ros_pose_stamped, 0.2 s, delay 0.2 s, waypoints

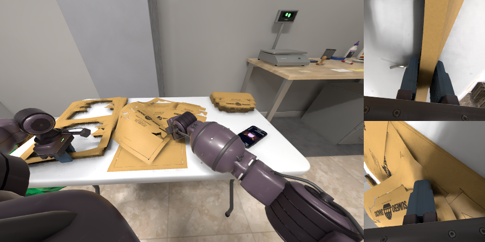R 630 396 17, 20 67 -72, -22 -68 -70, 0. L 248 588 16, 0 0 -100, -61 -79 0, 20. Camera 332 58 415, 59 54 -60, 68 -74 0
right_pose: {position: {x: 0.6301, y: 0.3961, z: 0.0174}, orientation: {x: -0.916, y: 0.140, z: -0.052, w: 0.371}}
right_gripper: {position: 0.0000}
left_pose: {position: {x: 0.2477, y: 0.5876, z: 0.0165}, orientation: {x: -0.946, y: 0.324, z: 0.000, w: 0.001}}
left_gripper: {position: 0.0203}

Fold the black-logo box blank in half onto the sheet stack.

right_pose: {position: {x: 0.6303, y: 0.3959, z: 0.0119}, orientation: {x: -0.919, y: 0.135, z: -0.046, w: 0.369}}
right_gripper: {position: 0.0002}
left_pose: {position: {x: 0.2479, y: 0.5886, z: 0.0159}, orientation: {x: -0.947, y: 0.322, z: 0.000, w: 0.003}}
left_gripper: {position: 0.0149}
